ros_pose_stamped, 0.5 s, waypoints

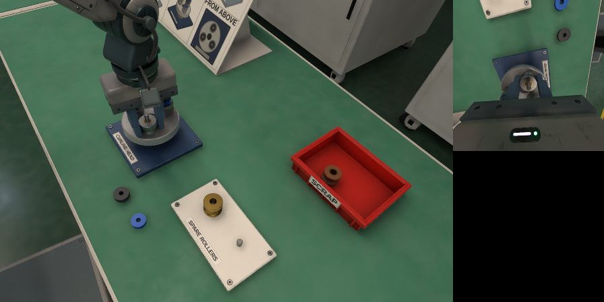R 487 0 77, 0 0 -100, -100 0 0, 33. Base. Camera 398 -412 528, 33 51 -79, 87 -48 5
pose: {position: {x: 0.4869, y: 0.0004, z: 0.0773}, orientation: {x: -0.707, y: 0.708, z: 0.000, w: 0.001}}
gripper: {position: 0.0333}
base: {forward: 0.0000, left: 0.0000, turn_left: 0.000}

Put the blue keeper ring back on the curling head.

pose: {position: {x: 0.4870, y: 0.0004, z: 0.0811}, orientation: {x: -0.706, y: 0.708, z: -0.001, w: 0.001}}
gripper: {position: 0.0433}
base: {forward: 0.0001, left: 0.0000, turn_left: 0.000}
